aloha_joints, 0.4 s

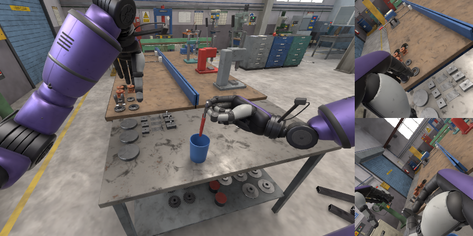R joints -21 118 -4 138 110 41 68, 635 -275 285, 25 97 -4, 97 -25 0, 3, tips 29 61 196, 31 101 198, 11 79 109, -18 75 98, -39 73 89. L joints 83 -1 -42 87 29 -117 49, 827 -13 328, 0 0 -100, -100 0 0, 168, tips 26 19 216, 37 -182 218, 7 -183 219, -22 -184 213, -49 -181 180. Torso joints 406. Camera 145 -23 601, 80 -21 -56, -25 -97 0
[1.448, -0.018, -0.730, 1.511, 0.503, -2.043, 0.847, 1.00, 0.026, 0.019, 0.216, 0.037, -0.182, 0.218, 0.007, -0.183, 0.219, -0.022, -0.184, 0.213, -0.049, -0.181, 0.180, -0.371, 2.055, -0.073, 2.410, 1.924, 0.722, 1.185, 0.02, 0.029, 0.061, 0.196, 0.031, 0.101, 0.198, 0.011, 0.079, 0.109, -0.018, 0.075, 0.098, -0.039, 0.073, 0.089, 0.406]

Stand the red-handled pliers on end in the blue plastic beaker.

[1.448, -0.019, -0.732, 1.511, 0.502, -2.044, 0.848, 1.00, 0.026, 0.018, 0.216, 0.037, -0.182, 0.218, 0.007, -0.183, 0.219, -0.022, -0.184, 0.213, -0.049, -0.181, 0.180, -0.356, 2.019, -0.098, 2.391, 1.815, 0.692, 1.261, 0.00, 0.032, 0.081, 0.187, 0.034, 0.083, 0.189, 0.011, 0.079, 0.109, -0.019, 0.075, 0.098, -0.037, 0.073, 0.089, 0.407]
